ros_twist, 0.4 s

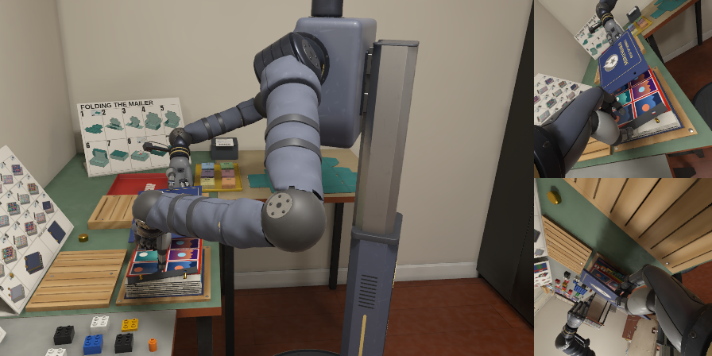R 467 11 144, -43 90 5, -3 4 -100, 0, tips 16 41 125, 25 57 127, 7 56 127, -10 43 56, -22 42 51. L 333 292 101, 7 -11 -99, -60 79 -13, 16, tips 15 -24 125, 15 -68 126, 6 -43 74, -10 -40 66, -21 -39 59. Base. Camera -174 1056 631, 30 -89 -35, -94 -33 2

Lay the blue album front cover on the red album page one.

right_twist: {linear: {x: 0.000, y: 0.000, z: 0.000}, angular: {x: 0.00, y: 0.00, z: 0.00}}
right_gripper: {position: 0.000}
right_thumb: {thumb_x: 0.000, thumb_y: 0.000, thumb_z: 0.000}
right_index: {index_x: 0.000, index_y: 0.000, index_z: 0.000}
right_middle: {middle_x: 0.000, middle_y: 0.000, middle_z: 0.000}
right_ring: {ring_x: 0.000, ring_y: 0.000, ring_z: 0.000}
right_little: {little_x: 0.000, little_y: 0.000, little_z: 0.000}
left_twist: {linear: {x: 0.000, y: 0.000, z: 0.000}, angular: {x: 0.00, y: 0.00, z: 0.00}}
left_gripper: {position: 0.065}
left_thumb: {thumb_x: 0.002, thumb_y: 0.088, thumb_z: -0.005}
left_index: {index_x: 0.001, index_y: -0.085, index_z: -0.004}
left_middle: {middle_x: 0.000, middle_y: 0.000, middle_z: 0.000}
left_ring: {ring_x: 0.000, ring_y: 0.000, ring_z: 0.000}
left_little: {little_x: 0.000, little_y: 0.000, little_z: 0.000}
cmd_vel: {linear: {x: 0.000, y: 0.000}, angular: {z: 0.000}}
